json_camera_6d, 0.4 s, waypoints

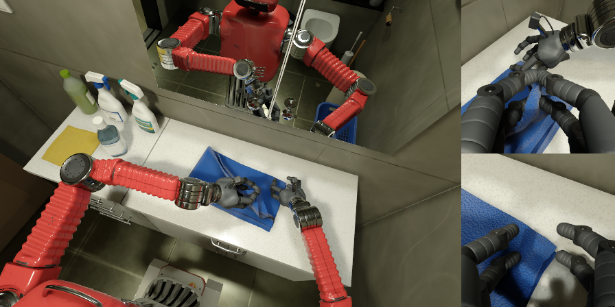R 212 124 964, -13 -35 93, 99 -14 8, 41, tips 18 -28 147, 18 29 147, -18 29 146, -18 -29 146. L 72 130 783, 77 10 63, 26 85 -46, 0, tips 18 4 147, 18 -6 148, -18 -9 148, -18 7 148. Camera 922, 5 -49 -87
{"right": {"position": [0.212, 0.124, 0.964], "rotation": [-0.104, -0.926, -0.364, 0.986, -0.143, 0.081], "gripper": 0.041, "thumb": [0.018, -0.028, 0.147], "index": [0.018, 0.029, 0.147], "middle": [-0.018, 0.029, 0.146], "ring": [-0.018, -0.029, 0.146]}, "left": {"position": [0.072, 0.130, 0.783], "rotation": [0.577, -0.524, -0.627, 0.264, 0.845, -0.464], "gripper": 0.000, "thumb": [0.018, 0.004, 0.147], "index": [0.018, -0.006, 0.148], "middle": [-0.018, -0.009, 0.148], "ring": [-0.018, 0.007, 0.148]}}

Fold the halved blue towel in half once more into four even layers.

{"right": {"position": [0.207, 0.125, 0.964], "rotation": [-0.104, -0.925, -0.364, 0.986, -0.143, 0.081], "gripper": 0.034, "thumb": [0.018, -0.025, 0.146], "index": [0.018, 0.025, 0.147], "middle": [-0.018, 0.026, 0.146], "ring": [-0.018, -0.025, 0.146]}, "left": {"position": [0.072, 0.130, 0.783], "rotation": [0.577, -0.524, -0.626, 0.264, 0.845, -0.464], "gripper": 0.000, "thumb": [0.019, -0.022, 0.131], "index": [0.018, 0.034, 0.119], "middle": [-0.018, 0.032, 0.120], "ring": [-0.018, -0.031, 0.121]}}
